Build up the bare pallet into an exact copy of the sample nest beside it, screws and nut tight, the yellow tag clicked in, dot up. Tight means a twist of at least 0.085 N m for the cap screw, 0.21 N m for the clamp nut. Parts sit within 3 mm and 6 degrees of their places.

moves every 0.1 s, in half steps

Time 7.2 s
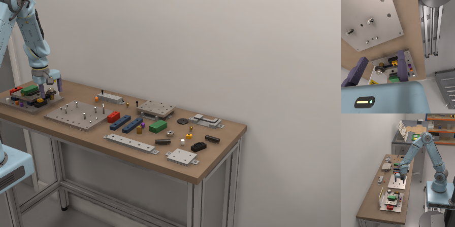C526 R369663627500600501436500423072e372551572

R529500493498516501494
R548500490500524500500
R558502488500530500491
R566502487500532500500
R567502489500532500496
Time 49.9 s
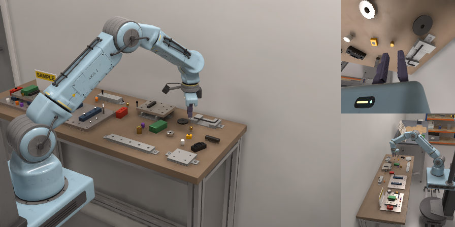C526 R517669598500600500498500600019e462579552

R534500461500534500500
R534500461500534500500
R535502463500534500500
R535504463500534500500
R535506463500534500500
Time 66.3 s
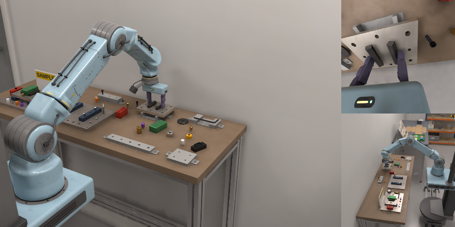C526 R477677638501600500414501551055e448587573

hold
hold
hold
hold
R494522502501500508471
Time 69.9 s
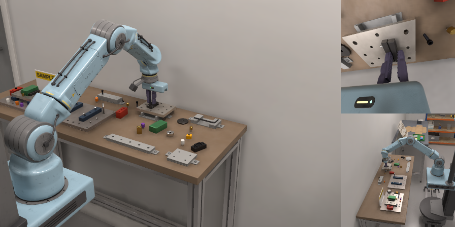C526 R476675638500600500414501551017e448586572

R497504499500500500505
hold
R498504501501500502508
R499504503
hold
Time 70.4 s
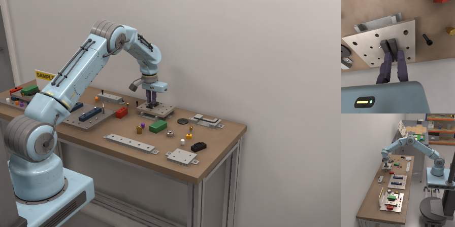C526 R476675638500600500414500551014e448586572

hold
hold
hold
R500504500500500500504
hold
R502504499500500500504
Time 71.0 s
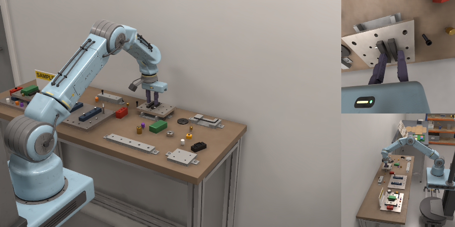C526 R476675639500600500414500551025e447586572

hold
hold
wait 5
R500504500500500500504
hold
R500504500501500502504
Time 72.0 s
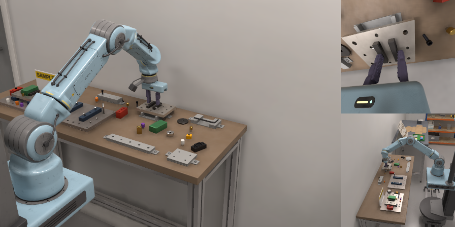C526 R476675639501600500414501551033e447586572

hold
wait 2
R500502500
R500498500
R500490500
R500482500
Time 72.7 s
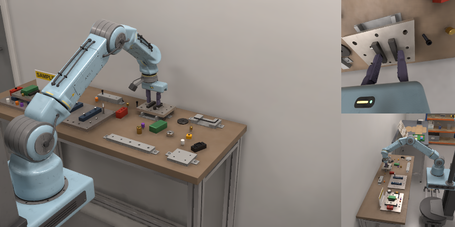C526 R476674638500600500414500551036e447585572

R500482500500500500500
hold
R500498500
hold
hold
R501490502500492500506
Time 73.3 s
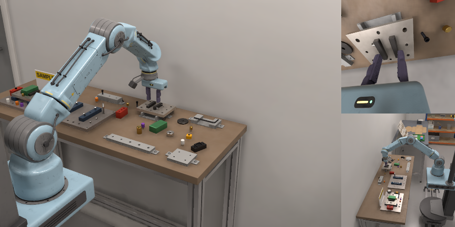C526 R476671638500600500414500551036e447584571

R501480502500486500508
R500472500500478500500
R499470498498470501500
R500476496495470498500e506496493
R502484493490470497504
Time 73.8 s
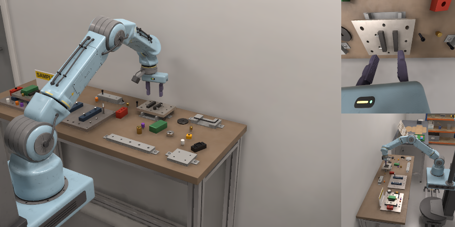C526 R476665638501600498405501531044e447582569

R499494492486472497500
R497500493485472495500
R497502493485472495500
R501502491485470495503
R499500492485470495500
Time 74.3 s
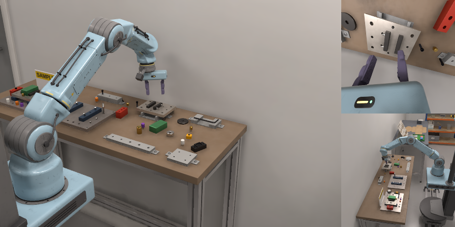C526 R476664636507599486400508503051e446584572

R499500492486472497500
R499500492486472497500
R502502493485472495504
R499500492487472494500
R501500491487472494500
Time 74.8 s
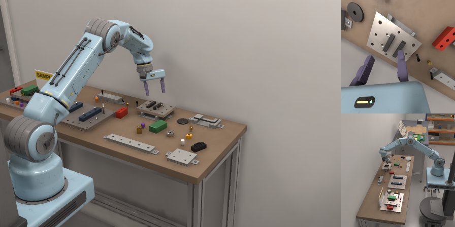C526 R476664634515596476403510478055e442585575

R501498491485472495500
R500500494485470495504
R499502492485470495500
R501500491485472495500
R500500494485472495500
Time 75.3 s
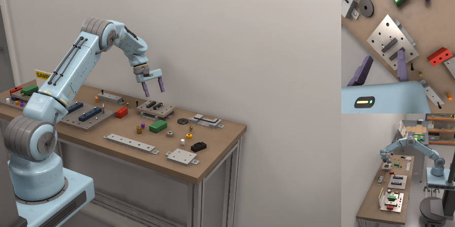C526 R476664631528591469415509449059e439584576

R500502494486472497503
R500502494486472497500
R502502493487472494500
R500500494487470494500
R500500494485472495503
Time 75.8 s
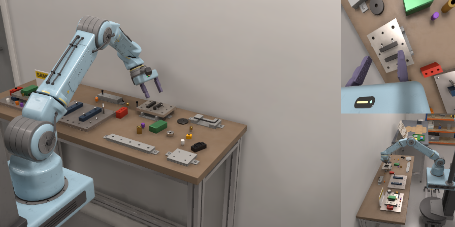C526 R476665630540586467430505429062e435583577

R502504493484476491500
R504506494484480487500
R507510495484486482500
R507514495484490476500
R507518495483494472500
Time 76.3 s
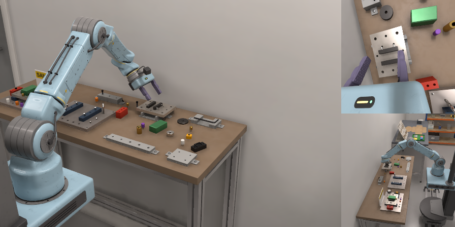C526 R477666628555575464445500417065e429585581

R507518495483494472500
R507514497486496480500
R506510498490496485500
R504504500494498491500
hold
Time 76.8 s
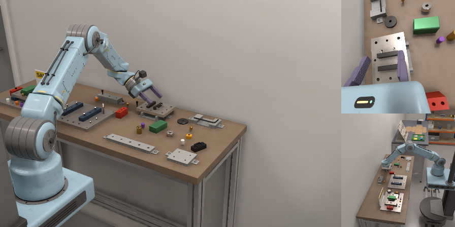C526 R479670627570557458449500414065e424591587

R500500500
hold
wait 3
R500502500
R500506500
R502510499
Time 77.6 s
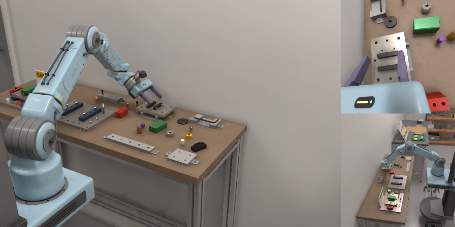C526 R479670627570557458449500414065e424592587

R504512500
R506514498
R506514498
R504514499e513508501
R504514499
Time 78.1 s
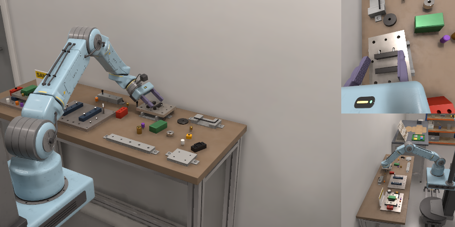C526 R480674627570557458449500414065e425594588

R504512499
R500508500501500502500
hold
hold
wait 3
R502500499
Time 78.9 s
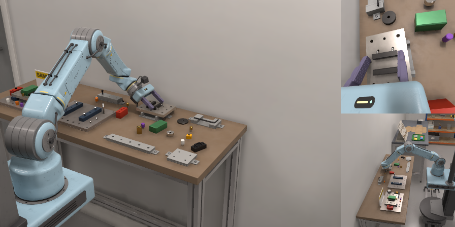C526 R481676627570558458449500414065e427595588

R504500500500500500494
hold
hold
hold
R500500500500500500492
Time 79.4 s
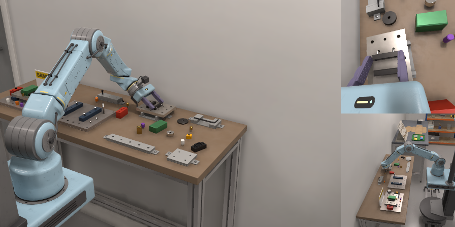C526 R481676627570558458449500414059e427595588

hold
hold
R500500500500500500492
hold
hold
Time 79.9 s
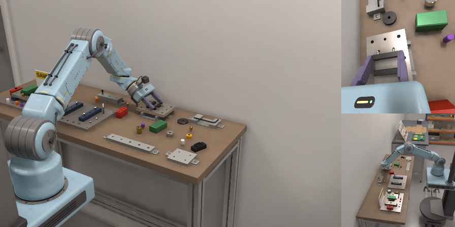C526 R481676627570558458449500414055e427595588

R500500500500500500504
hold
hold
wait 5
R500496500
R500488500
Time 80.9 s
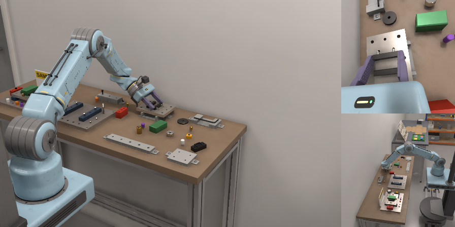C526 R481676627570558458449499414055e427595588

R499480498
R499476498
R502480499506500509500
R504486499512500519500
R505490496515500526500
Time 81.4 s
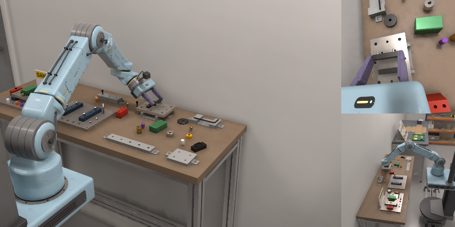C526 R481671626566564460449499414055e429589584

R504492499517500528500
R504494499518500529500
R503494497518500529500
R503494497517500528500
R503496497517502528500
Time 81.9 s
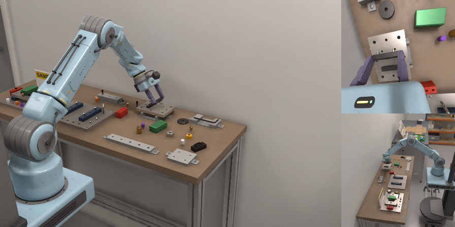C526 R482669626548583471449499414055e439582574

R504498499518502529500
R504500499518500529500
R504502499518500529500
R504500499518500529500
R504500499518500529500
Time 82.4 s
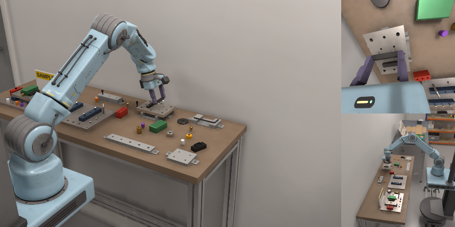C526 R483669625521597487449499414055e451579564

R504500499518500529500
R504502499518500529500
R503502497518500529500
R503502497518500529500
R504500499517500528500
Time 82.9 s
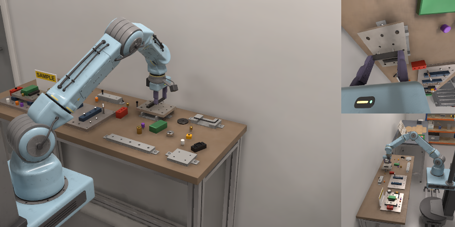C526 R484669625493600504449500414055e464582554

R502500499517500528500
R502502499516500530500
R504502499516500530500
R504502499518500529500
R502502499518502529500
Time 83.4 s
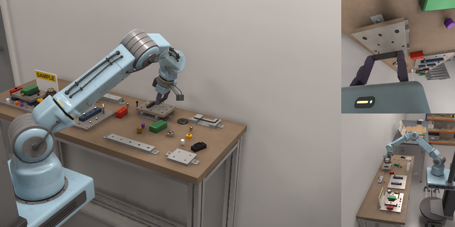C526 R485669625467592519450500414055e476589545

R502504499517502528500e544546465
R501506497513500523500
R503506497511500517500
R502510499506500510500
R501514502
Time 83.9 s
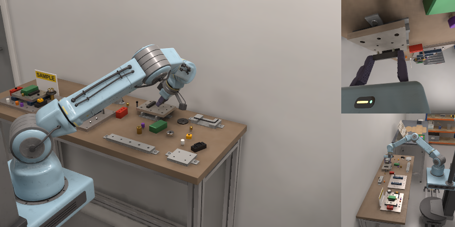C526 R485671624451582530449501414055e484599538

R500514500
R500510500
R502506499
R500502500
hold
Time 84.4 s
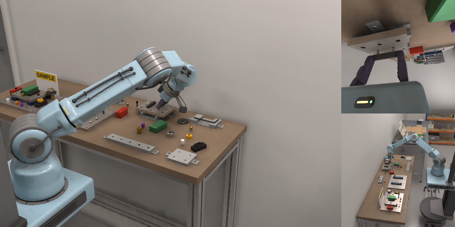C526 R485673625451582529449500414055e484600539

hold
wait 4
R501500502
R499502503
R497504503
R498506501
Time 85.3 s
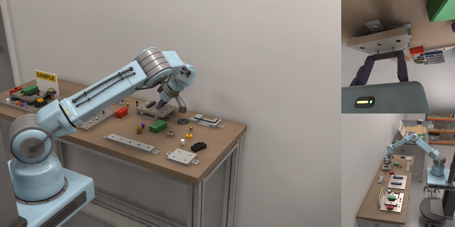C526 R485674625451582529449500414055e484600539

R500506500
R502506499
R500504500
R502504499
R500504500
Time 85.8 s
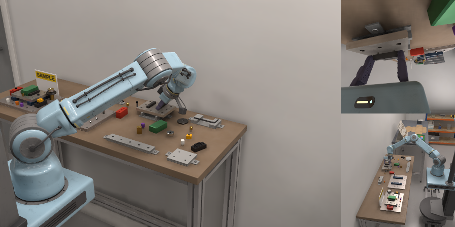C526 R485675625451582529449500414055e485601539

hold
hold
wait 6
R500502500
hold
hold
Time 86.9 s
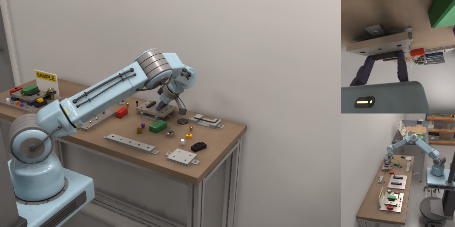C526 R485676625451582529449500414055e485602540

hold
R500500500500500500515
R500500500500500500508
hold
hold
R499498498
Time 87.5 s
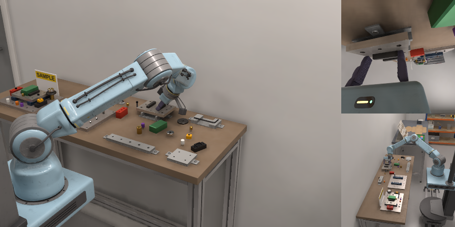C526 R485676625451582529449500414063e485602540

hold
hold
hold
R500498500
R502492499
R502482499
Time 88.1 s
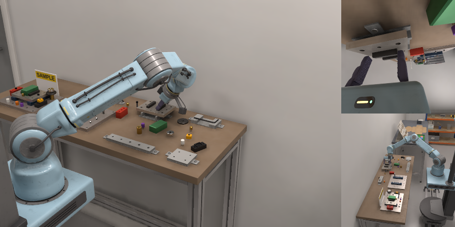C526 R485675625451582529449500414063e485601539

R502472499
R500466500
R500466500
R500474500
hold
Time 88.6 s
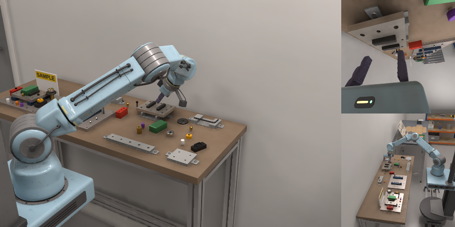C526 R485667625451582529449500414063e483597538

hold
hold
hold
R505498496498504494495
R511494489494510491486
R518488484490516487500
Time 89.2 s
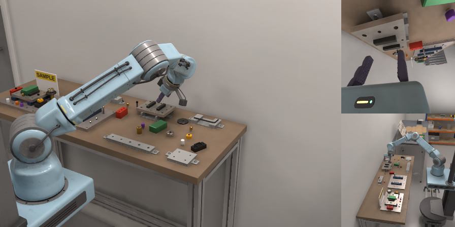C526 R486666624453583529447501415059e482594538

R525488482487520484489
R524490480485522484500
R524494480487526488500
R520500481488528492500
R519504482490528496497
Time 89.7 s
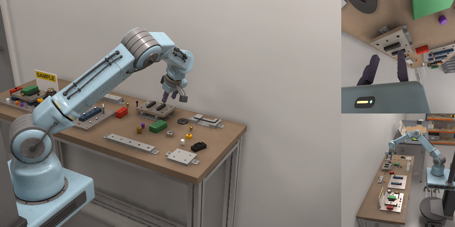C526 R493664618471592527429498430043e476584537

R520506481488530498500
R522506480488530498500
R521506483488530498500
R519506482488530496496
R519504482490530496500
